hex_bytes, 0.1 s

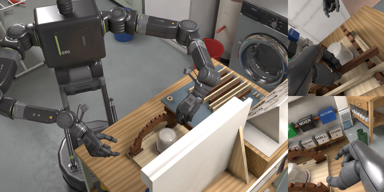R -140 1098 766, 80 57 18, 22 0 -98, 30, tips 15 16 124, 15 78 126, 7 44 74, -10 40 66, -21 39 60. L 141 1105 907, -5 100 -5, 75 7 66, 3, tips 15 -38 124, 23 -56 126, 6 -56 125, -10 -42 56, -22 -41 51. Base. Camera 2107, -2 72 69, 100 2 0

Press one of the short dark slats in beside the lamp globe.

800800800800800800AEE8008008008008008008008008008008008008008008007FF80981B800800800FFF800800800800800800800800800800800800800800800800800800
